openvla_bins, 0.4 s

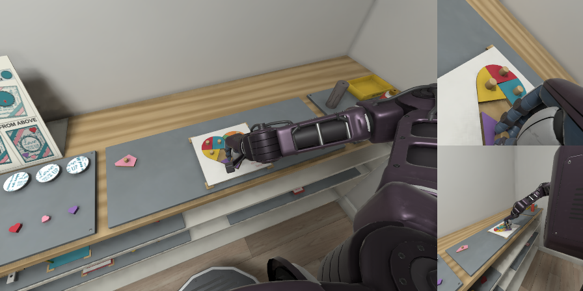R 42 39 595, -1 60 80, -43 -72 54, 4, tips 13 31 105, 20 46 106, 5 48 105, -8 36 48, -18 35 43. Base. Head -22 52. Camera 531, 0 -61 -79

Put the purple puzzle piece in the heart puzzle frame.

129 129 126 128 128 128 1 128 128 128 128 128 128 128 128 128 128 128 128 128 128 128 128 128 128 128 128
